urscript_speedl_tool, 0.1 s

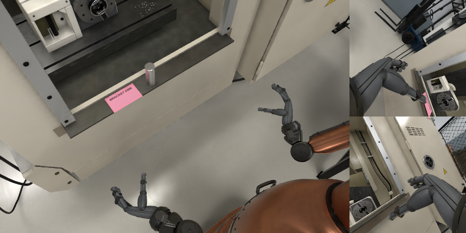R 346 879 532, -82 4 57, 52 -32 79, 81, tips 13 -10 103, 18 89 104, 3 90 105, -11 90 102. L -113 810 206, -34 -5 94, 86 -42 29, 81, tips 13 10 103, 18 -89 104, 3 -89 105, -11 -90 102. Camera 1264, 2 89 46, 100 -2 0

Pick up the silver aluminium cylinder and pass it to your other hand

speedl(in_tool([-0.082, -0.029, 0.004, 0.00, 0.00, 0.00]), a=5) # right
rq_move(0) # right
set_thumb([0.000, 0.000, 0.000]) # right
set_index([0.000, 0.000, 0.000]) # right
set_middle([0.000, 0.000, 0.000]) # right
set_ring([0.000, 0.000, 0.000]) # right
speedl(in_tool([-0.078, -0.035, -0.008, 0.00, 0.00, 0.00]), a=5) # left
rq_move(0) # left
set_thumb([0.000, 0.000, 0.000]) # left
set_index([0.000, 0.000, 0.000]) # left
set_middle([0.000, 0.000, 0.000]) # left
set_ring([0.000, 0.000, 0.000]) # left
